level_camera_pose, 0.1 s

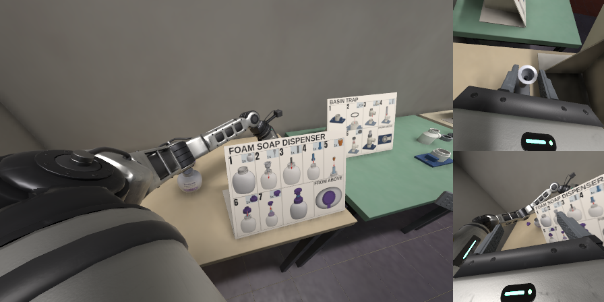R 246 149 72, -64 7 76, 72 40 57, 110. L 243 398 510, 77 64 4, 5 0 -100, 40. Base. Head 43 40. Camera 527, 0 64 77, 100 0 0
R562537268436507576572540557110 L561599377577564504505500400040 B500500500 E500500

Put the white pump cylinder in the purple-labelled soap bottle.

L561594377577564504505500400037
